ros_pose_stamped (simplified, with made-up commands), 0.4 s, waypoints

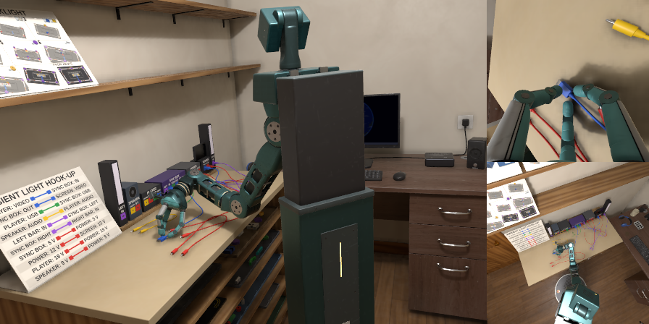R 389 354 843, -34 50 -80, 44 -67 -60, 23, tips 0 -19 152, 17 10 153, -17 10 152. Base. Camera -993 588 1426, 90 -37 -25, -40 -91 -9
pose: {position: {x: 0.3891, y: 0.3541, z: 0.8428}, orientation: {x: -0.908, y: -0.272, z: 0.094, w: 0.304}}
gripper: {position: 0.0225}
thumb: {thumb_x: 0.0000, thumb_y: -0.0194, thumb_z: 0.1523}
index: {index_x: 0.0171, index_y: 0.0099, index_z: 0.1529}
middle: {middle_x: -0.0170, middle_y: 0.0098, middle_z: 0.1525}
base: {forward: 0.0000, left: 0.0000, turn_left: 0.000}

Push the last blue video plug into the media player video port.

pose: {position: {x: 0.3894, y: 0.3539, z: 0.8394}, orientation: {x: -0.908, y: -0.271, z: 0.093, w: 0.304}}
gripper: {position: 0.0227}
thumb: {thumb_x: 0.0000, thumb_y: -0.0190, thumb_z: 0.1523}
index: {index_x: 0.0168, index_y: 0.0096, index_z: 0.1531}
middle: {middle_x: -0.0173, middle_y: 0.0094, middle_z: 0.1524}
base: {forward: 0.0001, left: 0.0000, turn_left: 0.000}
